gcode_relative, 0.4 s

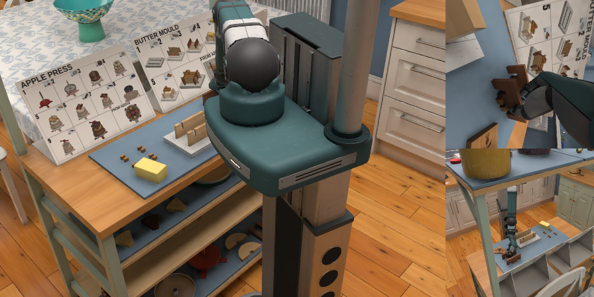R -192 -667 53, -55 -18 -81, 32 -95 -1, 5, tips 15 36 125, 21 56 126, 5 56 126. Base. Camera 482 780 961, -33 -74 -59, -90 43 -4

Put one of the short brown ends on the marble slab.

G91 G1 X1.0 Y0.0 Z4.0 A0.0 B0.0 C0.0 S0.0
